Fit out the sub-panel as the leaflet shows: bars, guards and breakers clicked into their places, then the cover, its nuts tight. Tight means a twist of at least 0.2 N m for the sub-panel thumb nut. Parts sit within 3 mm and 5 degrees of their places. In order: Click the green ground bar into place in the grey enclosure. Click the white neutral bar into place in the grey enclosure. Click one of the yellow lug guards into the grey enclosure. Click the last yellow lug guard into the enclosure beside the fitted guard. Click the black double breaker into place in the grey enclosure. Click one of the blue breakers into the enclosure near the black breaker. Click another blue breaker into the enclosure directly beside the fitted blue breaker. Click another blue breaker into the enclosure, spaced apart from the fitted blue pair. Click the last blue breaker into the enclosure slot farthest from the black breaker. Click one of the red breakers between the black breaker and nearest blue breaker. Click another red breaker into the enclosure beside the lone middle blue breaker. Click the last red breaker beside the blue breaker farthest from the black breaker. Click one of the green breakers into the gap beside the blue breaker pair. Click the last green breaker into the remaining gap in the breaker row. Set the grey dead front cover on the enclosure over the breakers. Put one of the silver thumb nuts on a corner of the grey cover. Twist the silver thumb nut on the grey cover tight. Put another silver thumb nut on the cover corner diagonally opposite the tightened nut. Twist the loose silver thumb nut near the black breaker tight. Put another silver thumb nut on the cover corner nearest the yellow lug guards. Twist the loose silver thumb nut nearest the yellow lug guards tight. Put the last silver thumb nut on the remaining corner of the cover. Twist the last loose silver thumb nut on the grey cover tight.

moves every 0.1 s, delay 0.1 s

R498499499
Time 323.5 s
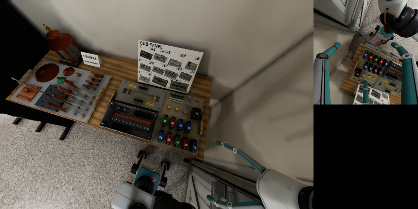C568 R561596226500600500406500535175t500404700i583548700m417548700e574560145

R498497498
R498492497e502496499
R498486497501500499500e501489497
R497479496e501481496
R496473496e501475496
R497467497501500500500e501471498
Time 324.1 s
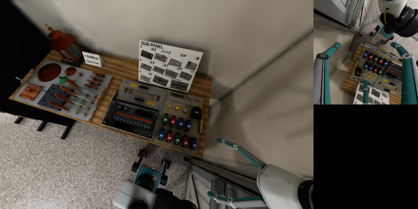C568 R563597231500600501406500535175t500404700i583548700m417548700e576560149

R498464498e501469500
R498465498e501469499
R498468499e501470499
R498470500e502471500
R499470500e502471500
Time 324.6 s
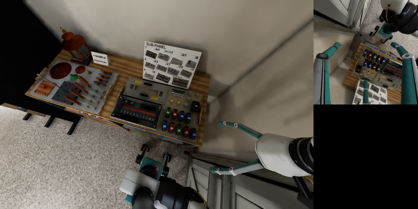C568 R569598248500600501406500535175t500404700i583548700m417548700e581562166

R499470500e502471500
R499471500e502472499
R499471500e502472500
R499473500e503473500
R499472500e503473501
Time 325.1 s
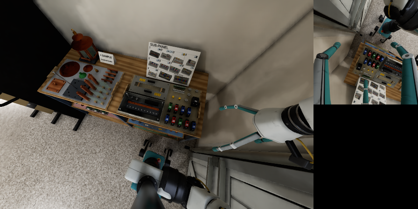C568 R575600264500600501406500535175t500404700i583548700m417548700e587563182

R498473500e503473501
R498471500e503473501
R499472501e503473501
R499471501500500500500e503473502
R499472501e503473502
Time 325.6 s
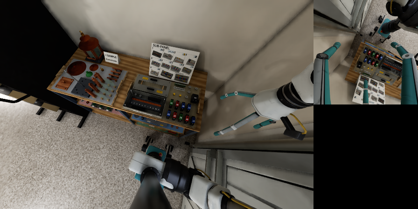C568 R580602277500600501406500535175t500404700i583548700m417548700e592564195

R499472501e503473502
R499473501e503473502
R499474501500500500500e503474502
R499478502e504475502
R499483502499500500500e505480501
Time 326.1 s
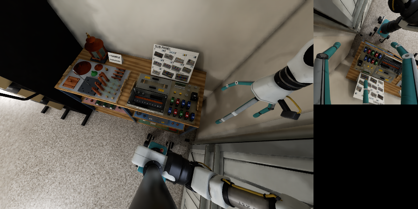C568 R584603288500600501406500535175t500404700i583548700m417548700e596565207

Re505487501
R499495501
hold
hold
hold
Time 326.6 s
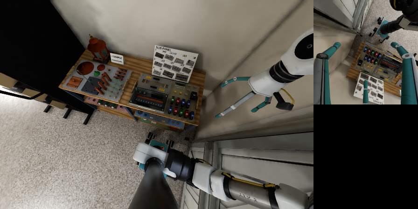C568 R586605293500600500406500535175t500404700i583548700m417548700e598566211

hold
B501505502
B503516506
B504531511
B506544515
B508553519
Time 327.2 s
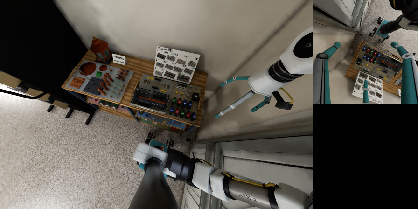C568 R583606294499600500406499535175t500404700i583548700m417548700e589566216

B508558521
B508558521
B508554520
B507546518
B505535514
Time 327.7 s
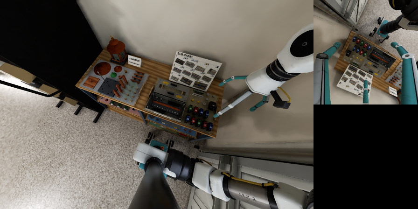C568 R585605293500600499406501535175t500404700i583548700m417548700e597566212

B503523509
hold
hold
hold
hold
